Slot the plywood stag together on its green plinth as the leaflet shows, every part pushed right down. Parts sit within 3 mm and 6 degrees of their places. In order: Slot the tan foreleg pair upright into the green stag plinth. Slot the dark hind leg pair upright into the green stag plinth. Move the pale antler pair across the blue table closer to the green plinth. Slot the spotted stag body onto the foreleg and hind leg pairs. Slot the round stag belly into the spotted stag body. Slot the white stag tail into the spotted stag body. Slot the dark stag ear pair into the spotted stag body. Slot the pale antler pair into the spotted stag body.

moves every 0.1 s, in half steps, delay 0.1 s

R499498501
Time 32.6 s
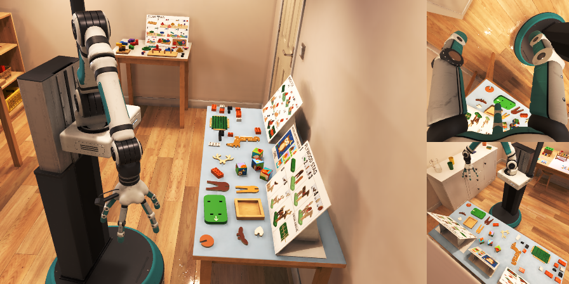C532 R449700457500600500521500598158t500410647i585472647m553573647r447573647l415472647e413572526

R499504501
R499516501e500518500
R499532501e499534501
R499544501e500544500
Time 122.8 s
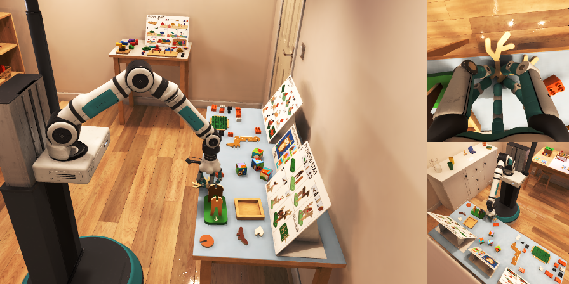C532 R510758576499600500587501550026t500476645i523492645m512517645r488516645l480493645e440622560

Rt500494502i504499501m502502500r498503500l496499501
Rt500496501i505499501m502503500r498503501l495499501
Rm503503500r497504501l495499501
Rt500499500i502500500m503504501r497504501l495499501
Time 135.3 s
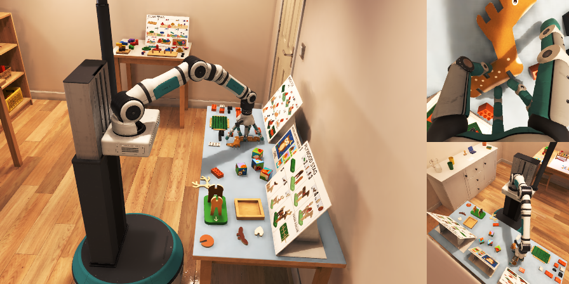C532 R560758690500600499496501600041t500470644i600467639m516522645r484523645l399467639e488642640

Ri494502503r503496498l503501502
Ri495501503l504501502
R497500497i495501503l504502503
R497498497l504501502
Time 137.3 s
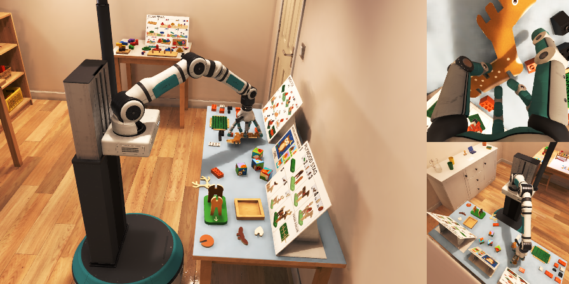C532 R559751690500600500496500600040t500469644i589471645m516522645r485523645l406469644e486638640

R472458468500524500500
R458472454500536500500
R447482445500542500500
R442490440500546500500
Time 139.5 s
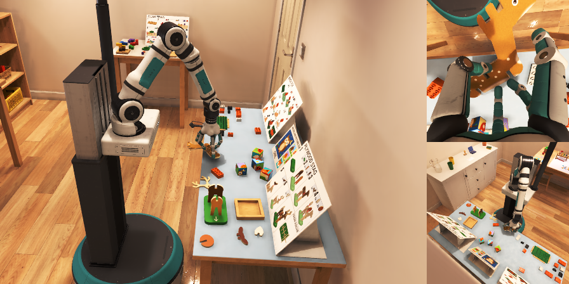C532 R511750646500600500587500550040t500469644i590471645m516522645r485522645l406469644e464600620

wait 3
R499508499
R501518499
R504522499
R501522499500498500500
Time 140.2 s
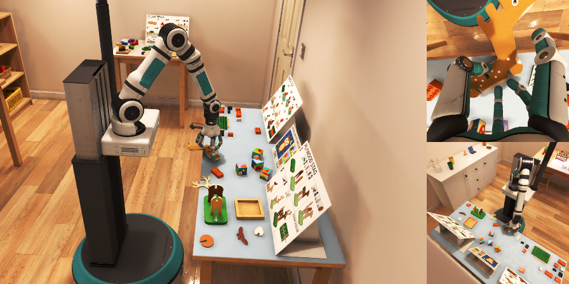C532 R511754646500600500587501550040t500469644i590471645m516522645r485522645l406469644e467603621

R499520499
R499514499
R500508497
R500504497
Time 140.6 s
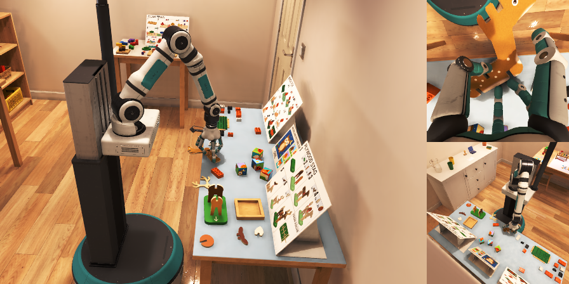C532 R512758646500600499586501550040t500469644i590471645m516522645r485522645l406469644e469605622

hold
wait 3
Rt500494500i506498497m502502499r498502499l498499498
Rt500495499
Rt500495499i506498496
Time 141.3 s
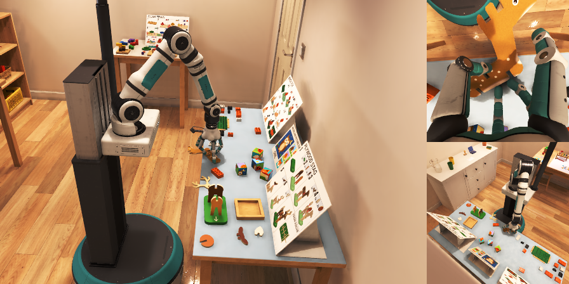C532 R512758646500600499586501550042t500467644i592470644m516522644r485522644l406469643e469605622

Rt500493501i505498497m502503500r498503500l497499498
Rt500492502i506498496m503505501r497504501l496499497
Rt500493502i506498496m504505502r496505502l496499497
Rt500496502i505498497m504505502r495505502l496499497
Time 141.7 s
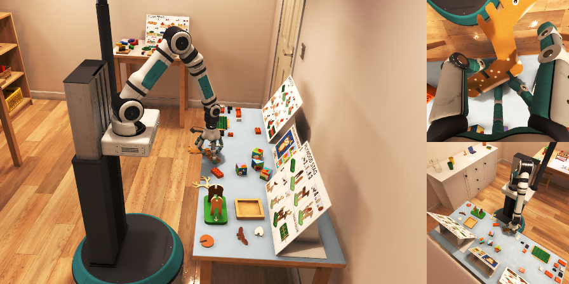C532 R512758646500600499586501550052t500460645i598468640m518526644r483526644l403468641e469605622

Ri505498496r496504502l495498496
Rt500499501i504499497m502503501l495498496
Ri503499497l494498496
Ri504499497l494498496
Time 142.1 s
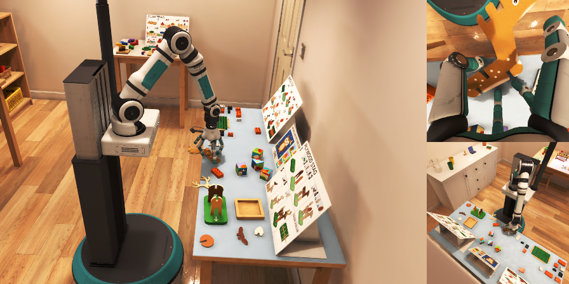C532 R512758646500600499586501550064t500455647i605466635m522531646r478531646l397466636e469605622

Ri504499496l495499496
R499494499i505498495l495499496
R497474500
R500450500499498499500
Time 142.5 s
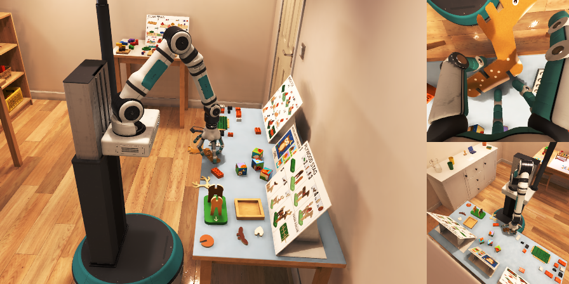C532 R512758646500600499586501550065t500455647i608465632m523531646r478531646l391465632e469605622

R511438503493482496500
R524440508486464494500l500500499
R535448511480454491500
R542454512478450488500
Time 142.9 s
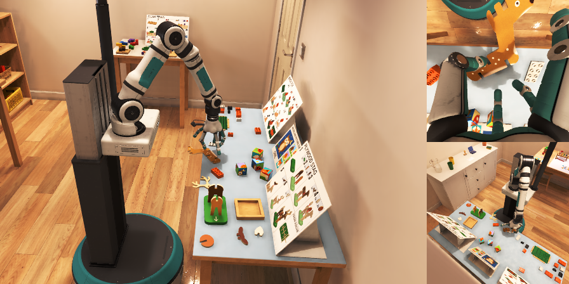C532 R514746647503600494579501562065t500455647i609464631m523531646r478531646l389464630e462600620

R545458512478452488500
R544462511478458488500
R537466509480466488500
R528472509485474490500
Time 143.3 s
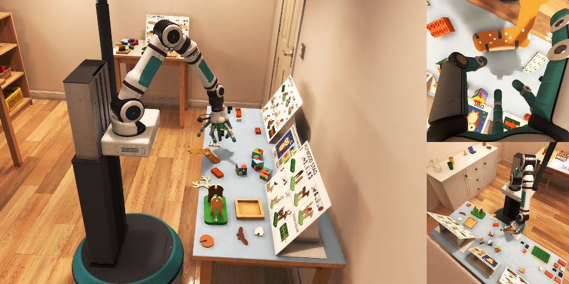C532 R526736650517596480550509586065t500455647i609464631m523531646r478531646l390465631e459599623

R520478506490482493500
R514486503494490494500
R507492502497496497500
hold
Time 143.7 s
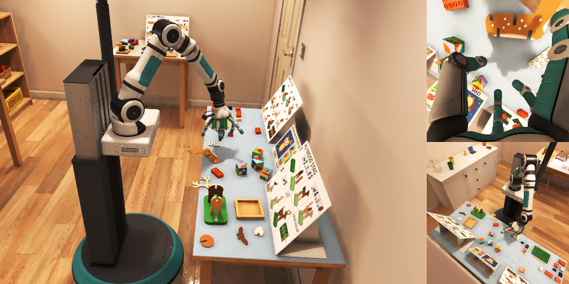C532 R530732651524594476540513591065t500455647i609464631m523531646r478531646l390465631e459599624

hold
R497498497
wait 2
Rt500511502i491503508l510503508
Rt500509503i486505509l514504510
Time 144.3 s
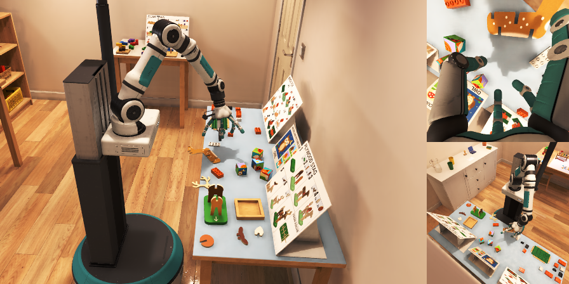C532 R530732651524594476540513591063t500458647i608465632m523531646r478531646l392465632e459599624

Rt500509503i486505509l514504509
Rt500510502i485505508l515505508
Rt500510502i485505507l515505507
Rt500512500i485505506l515505506
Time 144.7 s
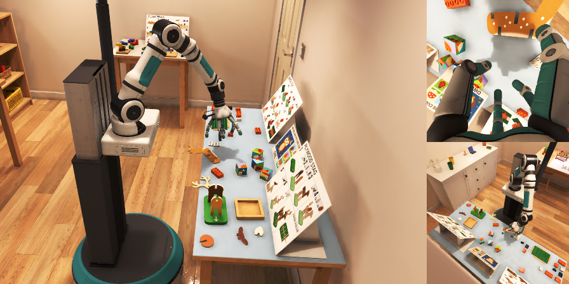C532 R530732651524594476540513591056t500469651i592470642m523531646r478531646l408470642e459599624

Rt500515497i485505505l515505505
Rt500518495i484505504l516505504
Rt500515495i484505503l516505504
Ri484505503l516505503
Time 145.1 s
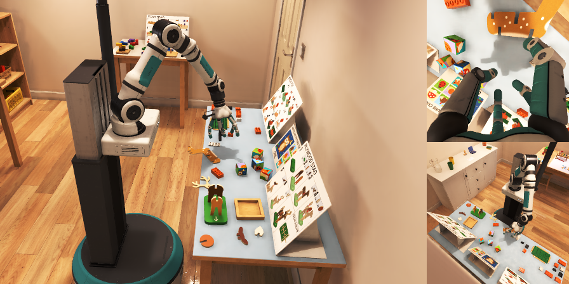C532 R530732651524594476540513591043t500488648i573476649m523531646r478531646l427476649e459599624

Rt500503499i484505501l516505502
Ri484505501l516505501
Ri486505500l516505500
Ri488504500l514505499 B497497500
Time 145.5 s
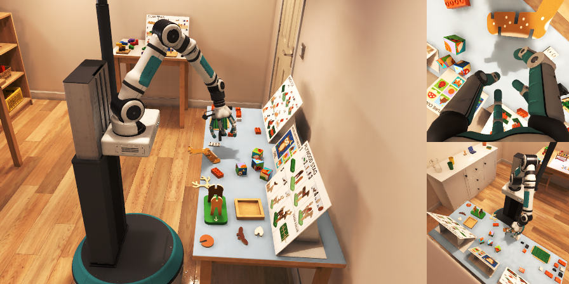C532 R530732651524594476540513591039t500494646i553483650m523531646r478531646l446482651e459599624

Ri488504500l513504499 B492491500
Ri489503500l512504499 B485484500
Ri489503500l511504499 B480477500
Ri489503499l510504499 B475471500
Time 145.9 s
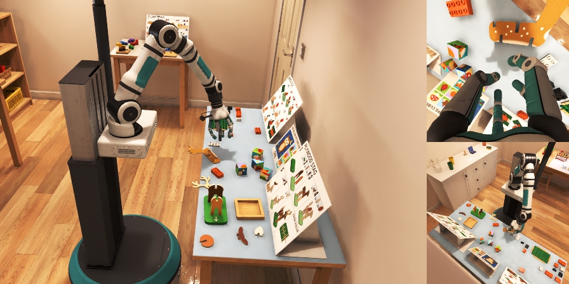C532 R526732647524594475540513591039t500494646i540487651m523531646r478531646l462487650e455599620

Ri489504499l510503499 B470467500
Ri489504498l510503498 B465462500
Rt500501499i489504498l510503498 B461458500
Ri489504497l510503498 B458454500
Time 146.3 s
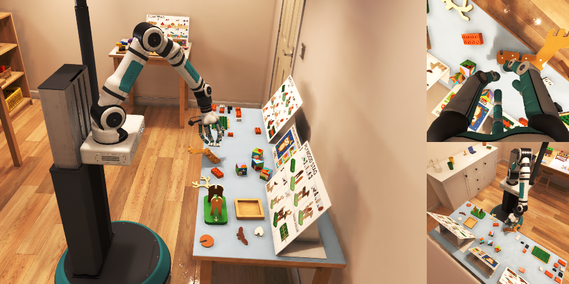C532 R511732631524594475540513591039t500494646i527491649m523531646r478531646l474492649e442599606

Rt500501499 B456452499
Rt500499500 B455450499
Rt500499501l502501499 B454449500
R499498499i499500500 B454448500
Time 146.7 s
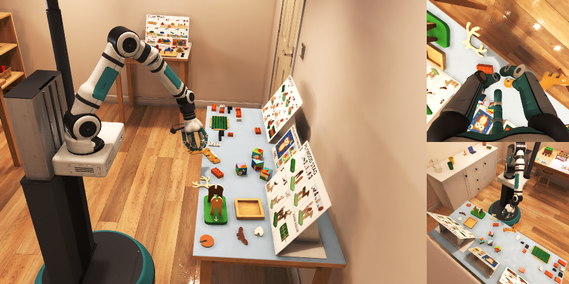C532 R489732607524594476540513591039t500494645i518494647m523531646r478531646l482494647e417599580

B454449500
B456451500
B458454500
B461457500
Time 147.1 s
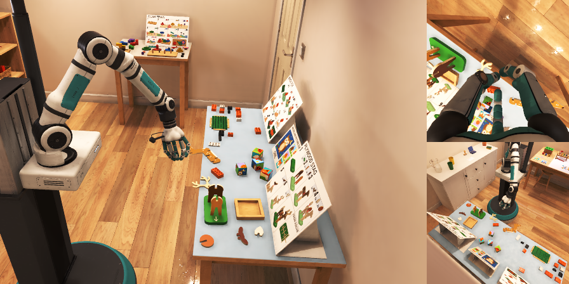C532 R471732588524594476540513591039t500494646i517494647m523531646r478531646l483494646e402599564

B464461500
B468465500
B473470500
B479476500
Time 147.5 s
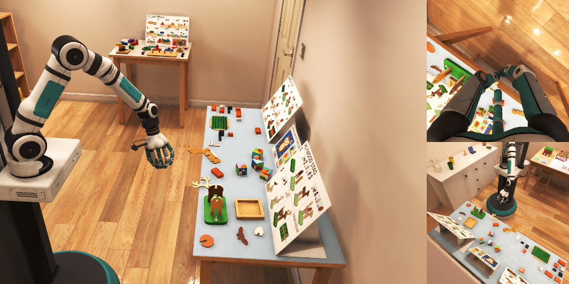C532 R455732572525594476540513591039t500494646i517494647m523531646r478531646l483494646e385599547

B484483500
B490489500
hold
hold
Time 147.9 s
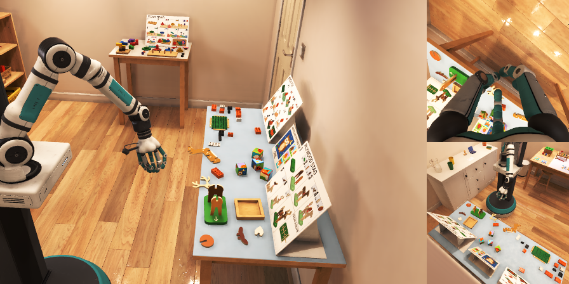C532 R449732566525594476540513591039t500494646i517494647m523531646r478531646l483494646e378599539

hold
hold
hold
hold
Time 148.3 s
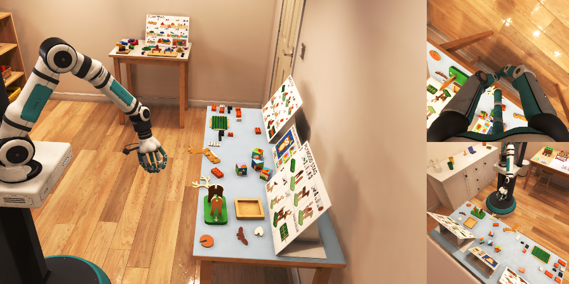C532 R450732566524594475540513591039t500494646i517494647m523531646r478531646l483494646e378599538

hold
hold
R506504500492490500500
R516512502482480498500
R527520508475470497500
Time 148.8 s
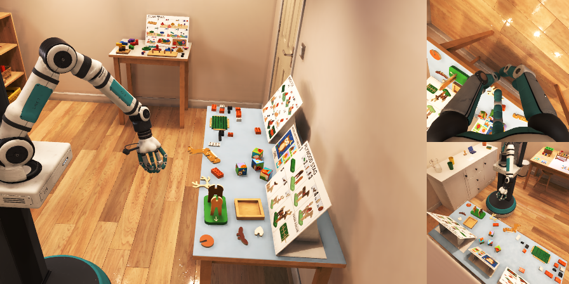C532 R451733566526593473535518592039t500494646i517494647m523531646r478531646l483494646e380601541

R534522512469464494500
R538522516465460492500
R543522522463458491500
R545520529462456489500
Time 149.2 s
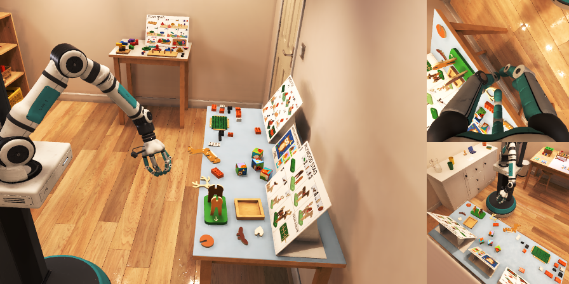C532 R458737568536585461514536592039t500494646i517494647m523531646r478531646l483495646e384607548

R546518536462456487500
R546516545463456485500
R542516552465456484500
R537514559466456482500
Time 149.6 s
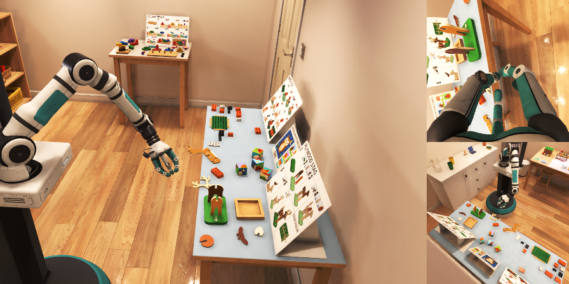C532 R470742578560566455487564576039t500494646i517494647m523531646r478531646l483495646e388622561

R536514566466458480500
R530516574466458480500
R524518580469456480500
R518516585472456480500
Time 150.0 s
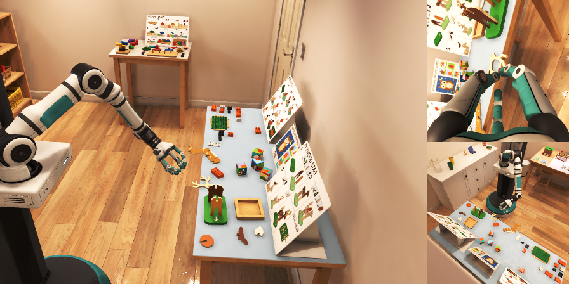C532 R478745591578548461477581554039t500494646i517494647m523531646r478531646l483495646e389632569

R514516589472458477500
R504518593474458475500
R495520596476458476500
R487522596479458476500
